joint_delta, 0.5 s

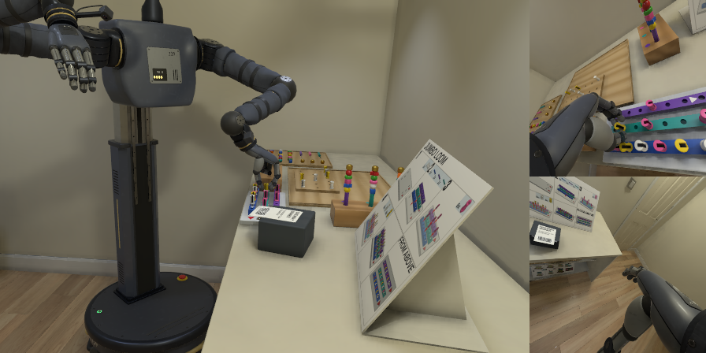R joints 67 97 -48 130 78 -77 46, 415 -400 351, 0 0 -100, 98 -18 0, 96, tips 15 -30 113, 21 123 113, 4 124 114, -13 124 110, -29 118 91. L joints 71 20 -102 96 47 -105 145, 494 116 57, 2 1 -100, -45 -89 -2, 14, tips 14 -32 125, 24 -62 126, 6 -60 125, -10 -41 58, -22 -41 53. Torso joints 750. Base. Camera 1311 -760 410, -66 70 -26, 72 69 4

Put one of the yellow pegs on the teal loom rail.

R501500501500501499499500t500500500i500500500m500499500r500500500l500501499 L522508514527520476498505t501503500i500499500m500497501r500501505l500501505 T499 B500500500
